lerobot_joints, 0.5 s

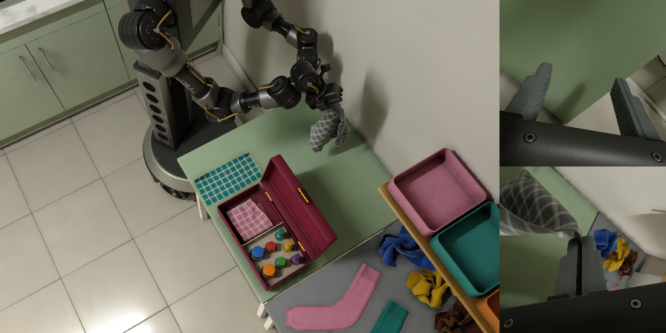R joints 32 -6 -17 99 -31 -89 -59, 646 -52 358, 65 17 -74, 70 26 67, 2. L joints 14 -1 -11 84 -56 -86 -24, 490 123 92, 17 -5 -98, -99 1 -17, 60. Torso joints 944. Base. Camera 714 -936 1753, -16 37 -91, 89 46 3
{"right_j1.pos": 31.6, "right_j2.pos": -6.0, "right_j3.pos": -17.4, "right_j4.pos": 98.9, "right_j5.pos": -30.5, "right_j6.pos": -88.7, "right_j7.pos": -58.8, "right_grip.pos": 2, "left_j1.pos": 14.4, "left_j2.pos": -0.7, "left_j3.pos": -11.1, "left_j4.pos": 83.9, "left_j5.pos": -55.7, "left_j6.pos": -86.3, "left_j7.pos": -23.6, "left_grip.pos": 55, "t1.pos": 944.2, "forward.pos": 0.0, "left.pos": 0.0, "turn_left.pos": 0.0}

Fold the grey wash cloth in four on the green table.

{"right_j1.pos": 31.8, "right_j2.pos": -5.4, "right_j3.pos": -18.0, "right_j4.pos": 98.3, "right_j5.pos": -29.5, "right_j6.pos": -87.0, "right_j7.pos": -57.4, "right_grip.pos": 0, "left_j1.pos": 14.4, "left_j2.pos": -0.7, "left_j3.pos": -11.1, "left_j4.pos": 83.9, "left_j5.pos": -55.7, "left_j6.pos": -86.3, "left_j7.pos": -23.6, "left_grip.pos": 55, "t1.pos": 944.2, "forward.pos": 0.0, "left.pos": 0.0, "turn_left.pos": 0.0}
